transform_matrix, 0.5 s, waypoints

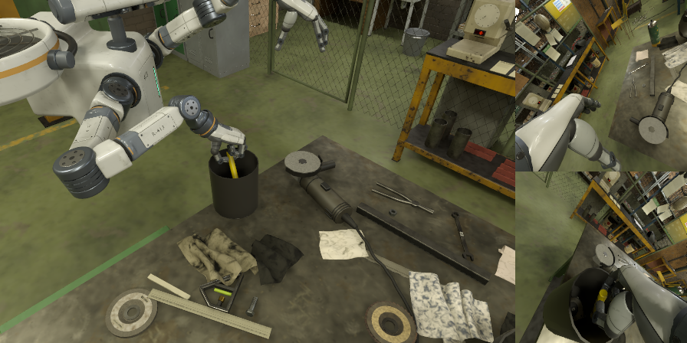R 362 -220 160, 7 -12 -99, 87 50 0, 3, tips 17 33 106, 19 59 108, 7 44 64, -10 42 57, -22 41 52. L 543 -42 418, 0 0 -100, -100 0 0, 96, tips 15 12 123, 21 -106 124, 4 -106 125, -13 -107 122, -28 -104 102. Camera 460 -952 761, -3 76 -65, 100 3 0
right matrix: -0.493 0.867 0.071 0.362 0.859 0.498 -0.122 -0.220 -0.142 0.001 -0.990 0.160; gripper: 0.003; thumb: 0.017 0.033 0.106; index: 0.019 0.059 0.108; middle: 0.007 0.044 0.064; ring: -0.010 0.042 0.057; little: -0.022 0.041 0.052
left matrix: 0.000 -1.000 0.000 0.543 -1.000 0.000 -0.001 -0.042 0.001 0.000 -1.000 0.418; gripper: 0.096; thumb: 0.015 0.012 0.123; index: 0.021 -0.106 0.124; middle: 0.004 -0.106 0.125; ring: -0.013 -0.107 0.122; little: -0.028 -0.104 0.102

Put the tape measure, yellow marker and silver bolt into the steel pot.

right matrix: -0.492 0.867 0.073 0.362 0.859 0.497 -0.121 -0.220 -0.141 0.003 -0.990 0.129; gripper: 0.004; thumb: 0.017 0.032 0.106; index: 0.018 0.060 0.108; middle: 0.007 0.045 0.064; ring: -0.010 0.043 0.056; little: -0.021 0.041 0.052
left matrix: 0.000 -1.000 -0.001 0.543 -1.000 0.000 0.000 -0.042 0.000 0.001 -1.000 0.418
